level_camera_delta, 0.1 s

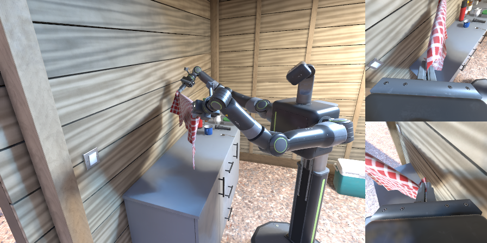R -41 303 1546, -67 60 -43, -62 -15 77, 4. L 42 295 897, -42 52 74, 90 33 27, 2. Camera 830, -2 34 94, 100 6 0

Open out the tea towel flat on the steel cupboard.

R500500500500500500502 L500500499500500500498
